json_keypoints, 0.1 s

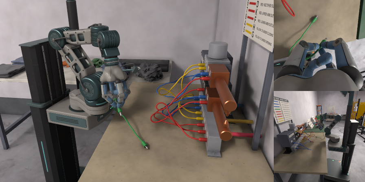R 354 -176 186, 17 -15 -97, -69 -72 0, 3, tips 0 -13 157, 21 0 155, 0 9 156, 23 0 98. Base. Camera 758 -962 601, -35 86 -38, 93 36 -2
{"arm": {"points": [334.3, -157.7, 302.9, 362.2, -167.7, 186.1, 346.1, -184.6, 186.0], "thumb": [0.0, -13.0, 156.6], "index": [20.8, 0.0, 154.8], "middle": [0.0, 9.3, 155.8], "ring": [23.4, 0.0, 98.2]}, "base": [0.0, 0.0, 0.000]}

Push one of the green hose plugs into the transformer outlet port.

{"arm": {"points": [317.6, -117.8, 317.3, 343.2, -126.0, 199.9, 330.4, -141.4, 199.9], "thumb": [0.0, -2.2, 153.4], "index": [19.3, 0.0, 154.4], "middle": [1.0, 4.8, 153.4], "ring": [23.5, 0.0, 99.0]}, "base": [-0.1, 0.0, 0.000]}
